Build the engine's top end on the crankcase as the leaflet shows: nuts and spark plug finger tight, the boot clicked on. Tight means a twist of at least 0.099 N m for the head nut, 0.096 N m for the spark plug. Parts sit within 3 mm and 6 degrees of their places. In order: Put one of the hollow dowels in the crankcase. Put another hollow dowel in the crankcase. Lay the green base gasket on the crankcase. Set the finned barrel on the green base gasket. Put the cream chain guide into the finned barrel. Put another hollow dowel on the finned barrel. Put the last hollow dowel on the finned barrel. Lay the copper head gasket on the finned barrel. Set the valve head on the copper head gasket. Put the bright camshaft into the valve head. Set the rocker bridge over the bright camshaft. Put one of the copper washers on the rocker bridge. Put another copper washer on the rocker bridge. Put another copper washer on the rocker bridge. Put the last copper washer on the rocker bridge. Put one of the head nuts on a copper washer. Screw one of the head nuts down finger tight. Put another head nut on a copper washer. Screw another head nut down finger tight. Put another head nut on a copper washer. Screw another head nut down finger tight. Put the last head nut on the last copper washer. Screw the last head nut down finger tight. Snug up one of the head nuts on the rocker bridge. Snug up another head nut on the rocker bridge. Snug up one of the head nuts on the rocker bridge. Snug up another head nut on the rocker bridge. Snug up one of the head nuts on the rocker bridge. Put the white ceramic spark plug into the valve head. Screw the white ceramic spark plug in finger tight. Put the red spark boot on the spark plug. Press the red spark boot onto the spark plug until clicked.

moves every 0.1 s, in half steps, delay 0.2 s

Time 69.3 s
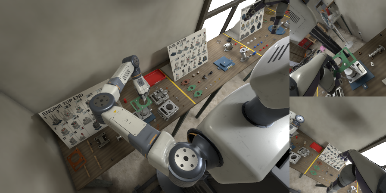C558 R611584386500600500443500582096t515488623i521606624m504606625r487607622l472604602e690580341 L488686363504600498445504584001t517466606i518443608m507457568r490459560l478460554e454625312

L501510499
L503510500
L503510500
L500510500
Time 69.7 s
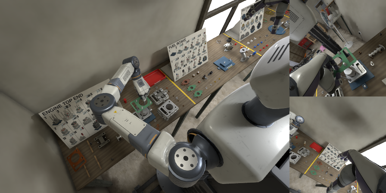C558 R611584386500600500443500582096t515488623i521606624m504606625r487607622l472604602e690580341 L488688363504600498445504584001t517466606i518443608m507457568r490459560l478460554e455626312

hold
hold
hold
L500500500t501500500
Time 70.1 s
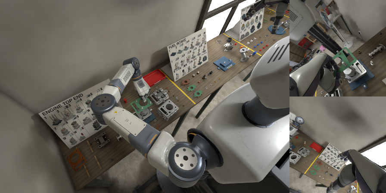C558 R611584386500600500443500582096t515488623i521606624m504606625r487607622l472604602e690580341 L489690363504600498445504584001t517466606i518443608m507457568r490459560l478460554e455627312

Li500501500
Lt500501500i500499500
Lt500503500i500496500
Lt499506500i499494500
